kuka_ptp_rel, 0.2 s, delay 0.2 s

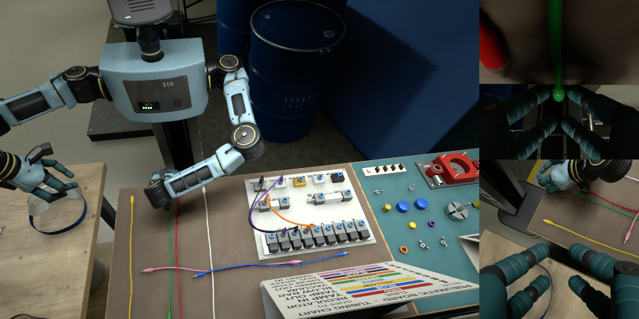R joints 94 61 -65 96 121 -110 23, 422 -242 1138, -18 39 -91, 91 42 0, 18, tips 19 -17 131, 19 17 131, -19 17 131, -19 -17 131. L joints 84 10 -106 86 -52 86 -21, 274 -23 884, -71 0 -71, -1 -100 0, 15, tips 19 15 131, 19 -16 131, -19 -10 131, -19 10 130. Torso joints 685. Base. Camera 853 131 1786, -56 11 -82, 16 99 3

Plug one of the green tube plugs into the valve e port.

R: GRIP(18.6)
L: PTP_REL {A1 0.10, A2 -0.03, A3 -0.12, A4 -0.01, A5 0.12, A6 -0.07, A7 -0.07}
L: GRIP(16.0)
